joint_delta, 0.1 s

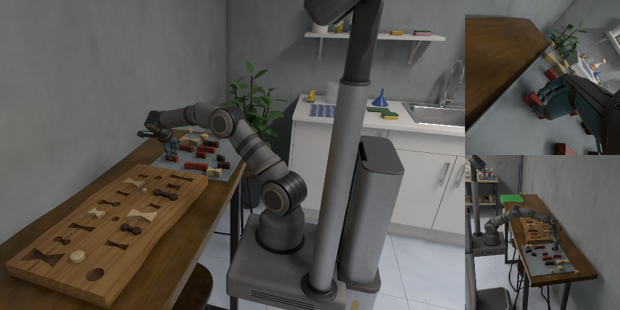R joints 26 45 12 63 -47 69 91, 550 -281 25, 0 0 -100, -6 -100 0, 7, tips 13 30 104, 20 50 105, 5 48 105. Torso joints 590. Base. Camera 1 746 580, 24 -87 -43, -96 -27 1

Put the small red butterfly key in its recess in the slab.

R498487503485507523484493t502514495i499492498m500493496 B500500500
